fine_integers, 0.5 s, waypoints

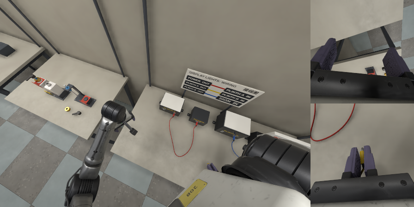R -43 -285 885, 80 -34 -50, -39 -92 0, 11. L 448 -4 1094, 0 0 -100, 0 100 0, 94. Base. Camera 209 -37 1699, 35 -26 -90, -60 -80 0
-4291,-28510,88490,25060,-5109,14462,1091,44835,-386,109356,9,-31409,-4,9400,0,0,0

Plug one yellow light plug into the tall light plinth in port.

321,-42646,88402,22390,-9368,13004,41,44863,-384,109355,12,-31408,-9,9400,4,5,1
